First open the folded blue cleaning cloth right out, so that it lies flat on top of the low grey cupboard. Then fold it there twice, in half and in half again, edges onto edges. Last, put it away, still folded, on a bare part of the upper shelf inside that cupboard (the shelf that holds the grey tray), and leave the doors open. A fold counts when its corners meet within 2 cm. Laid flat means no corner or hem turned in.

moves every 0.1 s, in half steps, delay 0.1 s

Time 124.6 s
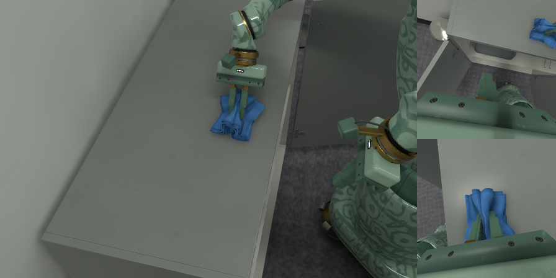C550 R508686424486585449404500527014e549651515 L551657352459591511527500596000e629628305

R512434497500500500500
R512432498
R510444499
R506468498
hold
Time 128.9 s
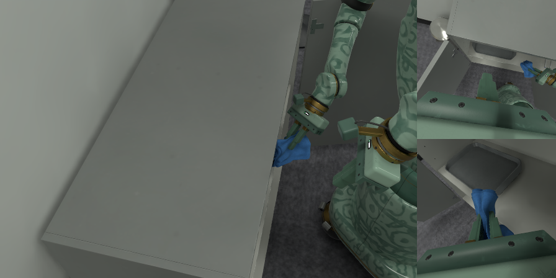C550 R547747448444573460442499581013e604674529 L551657352459591511527500596000e629628305

R464524548499540502500e543524470
R466524546500540500500e538526466
R466524546500540500500e532526461
R466522546499540502500e527526459
R466524546498540501500e520526456
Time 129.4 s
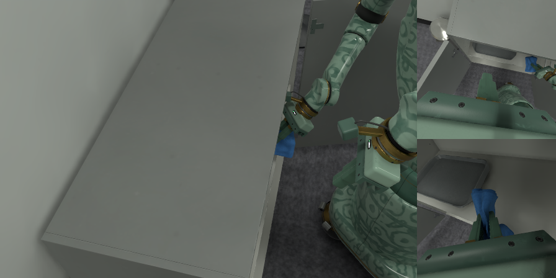C550 R537753461432571482474500597013e614680521 L551657352459591511527500596000e629628305

R464522542500538494500e505524459
R466522539498538488500e489522464
R467522537497536484500e480520468
R469522536499534484500e476518468
R469522536499534484500e473518464
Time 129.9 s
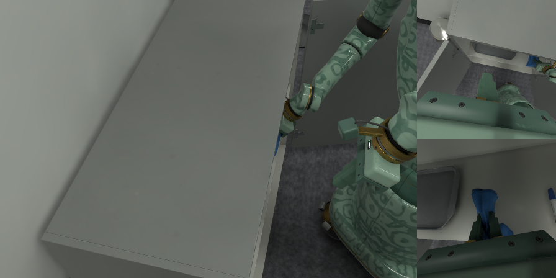C550 R528760472436577504508501600013e614686512 L551657352459591511527500596000e629628305

R469522536497534484500e470518463
R472520531497532484500e469514467
R476516526498526488500
R488508516500514494500
hold
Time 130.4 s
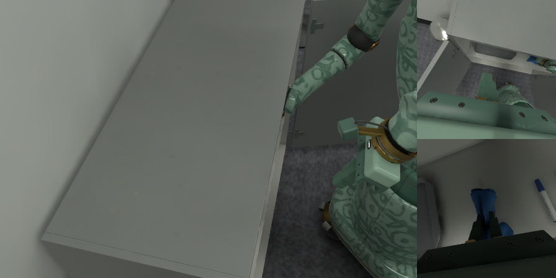C550 R520765480450585518535500594013e606690503 L551657352459591511527500596000e629628305

R500498500500502500500
hold
hold
R502498501500502500500
hold
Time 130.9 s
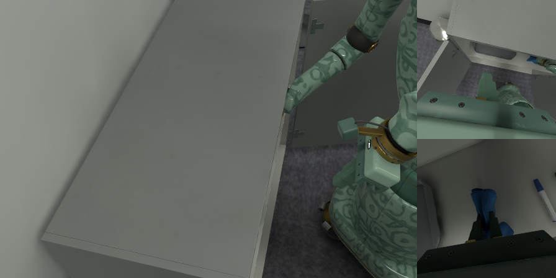C550 R520765481450585519536500593013e605690503 L551657352459591511527500596000e629628305

R500500500
hold
hold
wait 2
R498512501
R494526500
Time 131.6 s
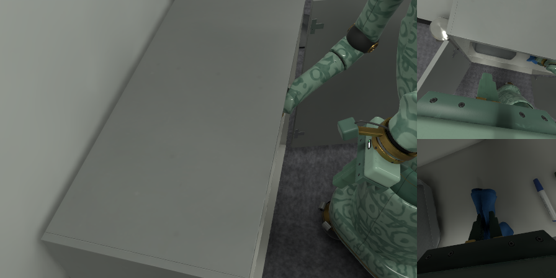C550 R520765481450585519536500593013e605690502 L551657352459591511527500596000e629628305

R494528493
R494522487
R495518483
R495518483
R498520492
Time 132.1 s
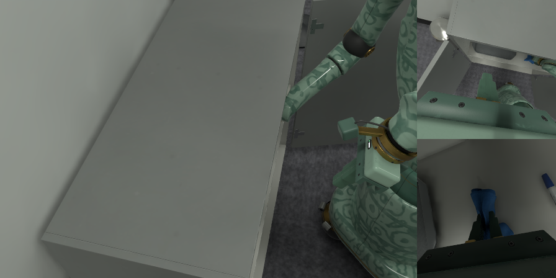C550 R518772478450585519536500593013e602692498 L551657352459591511527500596000e629628305

R501520502
R505520511
R506520513
R504520507
R501516502
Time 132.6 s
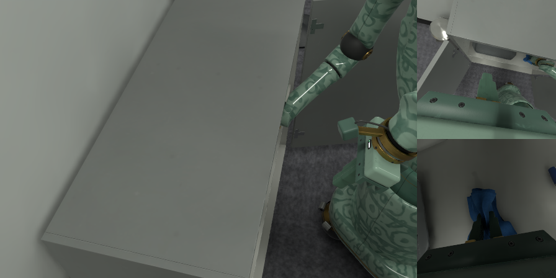C550 R518778479450585519536500593013e600692496 L551657352459591511527500596000e629628305

R502512499
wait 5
R502506501
hold
hold
R504506501
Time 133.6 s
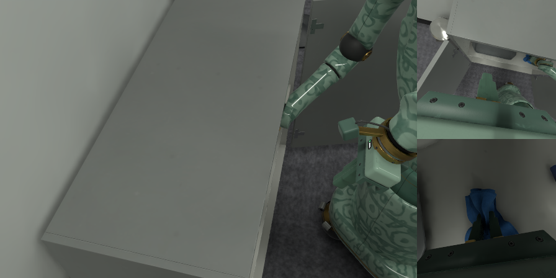C550 R518779479450584519536500593013e599692495 L551657352459591511527500596000e629628305

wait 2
R502494499
R501486498
R497490490
R492494481
R491498478
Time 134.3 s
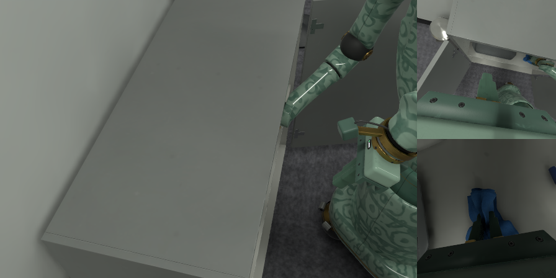C550 R518777478450585519536500593013e600692495 L551657352459591511527500596000e629628305

R492502481500500500500
R497502488
hold
hold
hold
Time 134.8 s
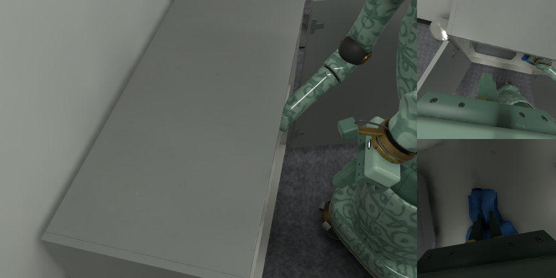C550 R516778474450585519536500593013e598693492 L551657352459591511527500596000e629628305

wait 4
R499508498
R499514496
R499510496
R501504498
hold
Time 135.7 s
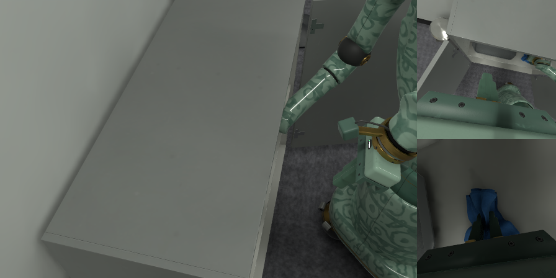C550 R516779474450584519536500593013e597693491 L551657352459591511527500596000e629628305

hold
hold
R500504500
hold
hold
R501504502
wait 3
R500504500499500498540
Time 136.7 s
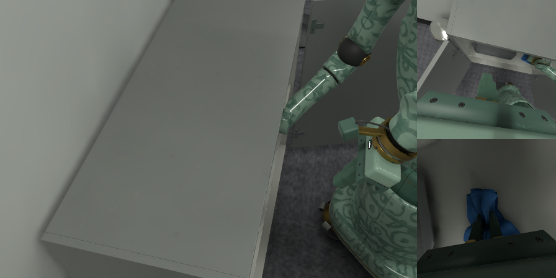C550 R516779474450584519536500593013e597693491 L551657352459591511527500596000e629628305

R500504500499500498540
R501502502500500500540
R501500502500500500540
R501500502500500500540
R500500500500500500520
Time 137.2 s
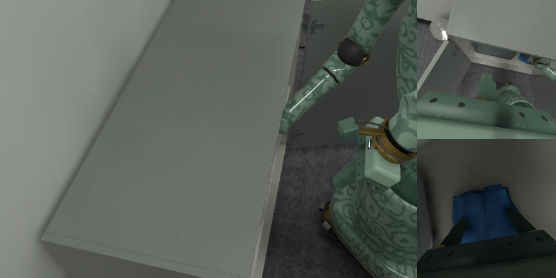C550 R516780474450585519536500593098e597693491 L551657352459591511527500596000e629628305

hold
hold
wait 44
R500484500
R502466501
R507454504
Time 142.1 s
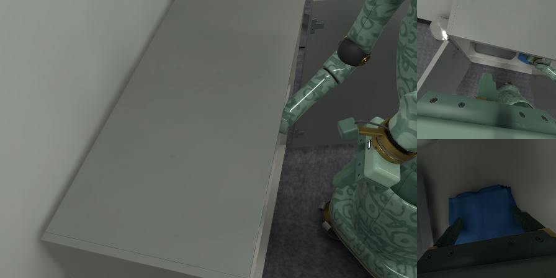C550 R516779474451585519536500593108e597693491 L551657352459591511527500596000e629628305

R517448509
R526448511
R529456512
R519474509
hold
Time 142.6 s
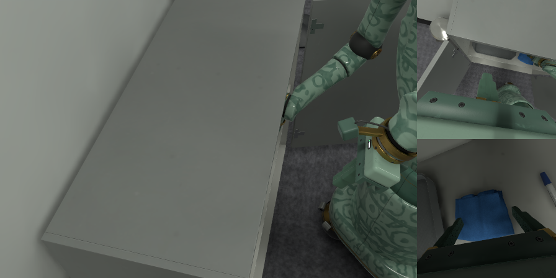C550 R521766475451585519535500593108e607692497 L551657352459591511527500596000e629628305

hold
hold
R506502521503494510493
R513504542503486518500
R515506558503482524493e526474565
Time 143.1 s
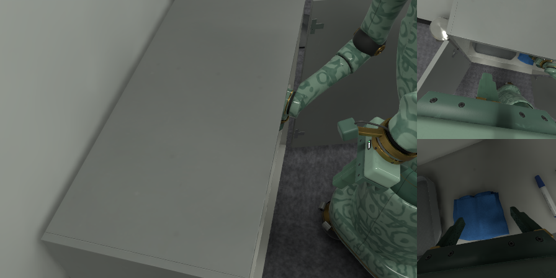C550 R523766479446582518533500595101e609691500 L551657352459591511527500596000e629628305

R516508566504478528500
R518510568505476530493
R517508564504478528500
R517506549504482522493
R513504538503486518500
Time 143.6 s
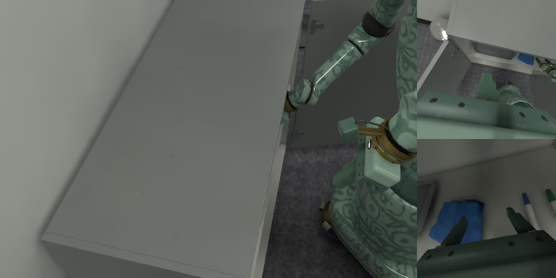C550 R527768494427568509515503599087e618685513 L551657352459591511527500596000e629628305

R510502533502490514493
R509502531502490514500e522504483
R510504535504490513493
R512506534504488513500
R508502527503486516493
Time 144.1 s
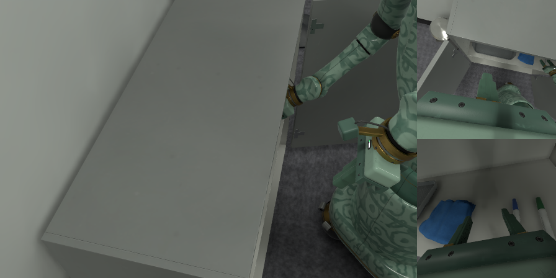C550 R530769505417556502503501600066e624685511 L551657352459591511527500596000e629628305

R505500515
R501498504499498504493
R500498500
hold
R506496498 L501500502500500500526
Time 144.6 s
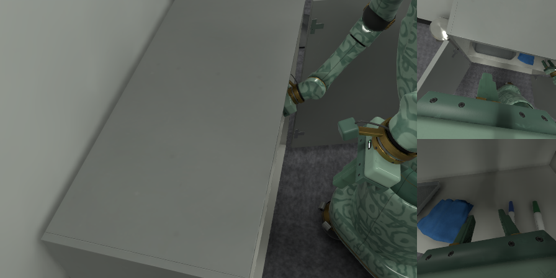C550 R531770508414551498497500600052e619682518 L551657352459591511527500596000e629628305

R531488491
R559478480499500498507 L502498499500500500540
R581470472500502494500e595480484 L502498499500500500533
R586466466499504490524e609478466 L500498500500500500534
R569472471500506487500e600484443 L500500500
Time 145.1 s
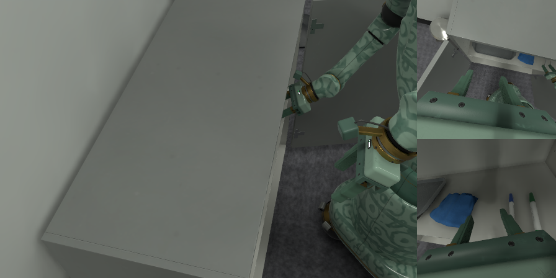C550 R545765503416554498498500600074e632679517 L551657352459591511527500596073e629628305

R549478477500506487500e579492435
R540480480500504487500e556488456
R535480479500504487517 L500498500500500500517
R542478473500506485500
R553476468499506482500
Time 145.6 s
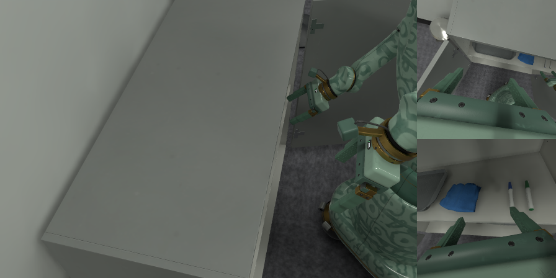C550 R558759495423564502503500600100e651674507 L551657352459591511527500596100e629628305

R544482472499504484500
R521492487500502492500
hold
hold
R500500500
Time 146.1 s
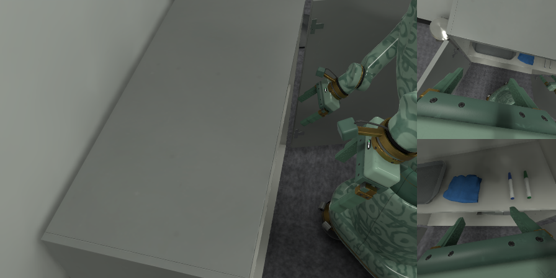C550 R565756491430571504506500600100e653669513 L551657352459591511527500596100e629628305

hold
hold
hold
hold
hold
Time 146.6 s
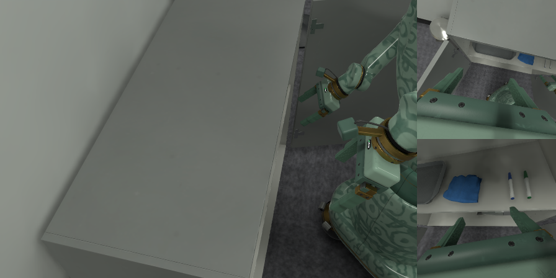C550 R565756491429571504506500600100e653669512 L551657352459591511527500596100e629628305

done
